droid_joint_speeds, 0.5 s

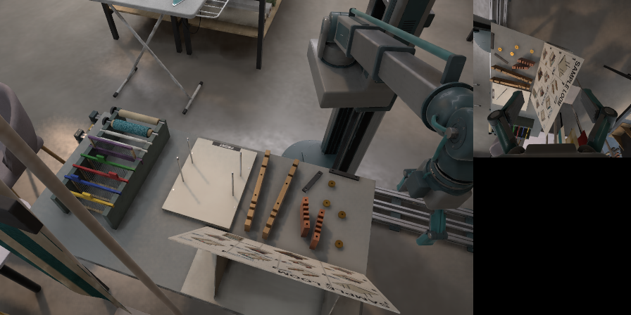R joints -82 115 269 269 0 -115 82, 180 894 540, 0 0 -100, 0 100 0, 96. Torso joints 704. Base. Camera 511 1166 1109, -1 -59 -81, -100 3 -1

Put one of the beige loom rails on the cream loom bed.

[0.00, 0.00, -0.001, -0.001, 0.00, 0.00, 0.00, 0.00, 0.000, 0.260, -0.097, 0.194]
